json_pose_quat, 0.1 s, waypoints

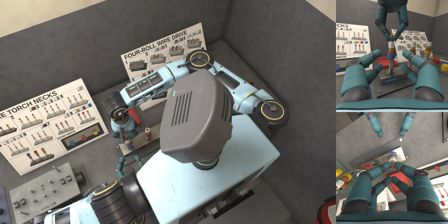R 373 116 177, 1 -1 -100, 41 91 0, 4, tips 19 -9 131, 19 12 131, -19 5 130, -19 -7 130. L 290 151 119, 90 -38 22, -39 -92 0, 42, tips 19 29 131, 19 -30 132, -19 -29 131, -19 29 131. Base. Camera -88 165 1079, 45 -23 -86, -49 -87 -2
{"right": {"position": [0.373, 0.116, 0.177], "rotation": [0.004, 0.211, 0.977, -0.002], "gripper": 0.004, "thumb": [0.019, -0.009, 0.131], "index": [0.019, 0.012, 0.131], "middle": [-0.019, 0.005, 0.130], "ring": [-0.019, -0.007, 0.130]}, "left": {"position": [0.290, 0.151, 0.119], "rotation": [0.155, 0.613, -0.124, 0.765], "gripper": 0.042, "thumb": [0.019, 0.029, 0.131], "index": [0.019, -0.030, 0.132], "middle": [-0.019, -0.029, 0.131], "ring": [-0.019, 0.029, 0.131]}, "base": [0.000, 0.000, 0.000]}

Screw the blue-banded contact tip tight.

{"right": {"position": [0.367, 0.110, 0.178], "rotation": [0.001, 0.393, 0.919, -0.002], "gripper": 0.000, "thumb": [0.018, 0.005, 0.123], "index": [0.019, -0.010, 0.120], "middle": [-0.019, -0.015, 0.119], "ring": [-0.019, 0.012, 0.119]}, "left": {"position": [0.290, 0.151, 0.120], "index": [0.019, -0.029, 0.131], "middle": [-0.019, -0.028, 0.131]}}
